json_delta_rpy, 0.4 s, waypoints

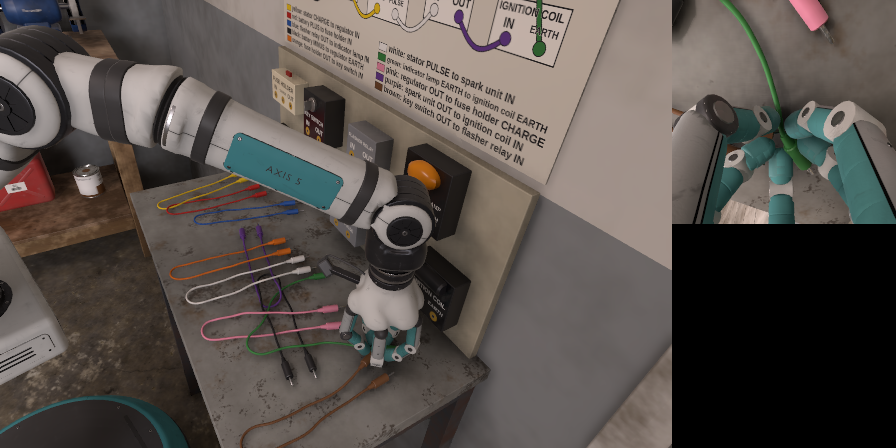R 497 -468 23, 0 0 -100, 78 -62 0, 20, tips 0 -19 146, 14 -4 145, 12 13 146, -12 13 146, -15 -3 145. Base. Camera 145 -693 553, 59 55 -59, 71 -70 5

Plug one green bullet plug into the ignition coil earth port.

{"arm": {"grip": 0.11, "thumb": {"thumb_x": 0.0, "thumb_y": 1.0, "thumb_z": 0.0}, "index": {"index_x": 2.1, "index_y": -1.0, "index_z": 1.0}, "middle": {"middle_x": -2.0, "middle_y": 0.0, "middle_z": -1.0}, "ring": {"ring_x": 2.9, "ring_y": 1.1, "ring_z": 0.2}, "little": {"little_x": -0.1, "little_y": -2.0, "little_z": 1.1}}}
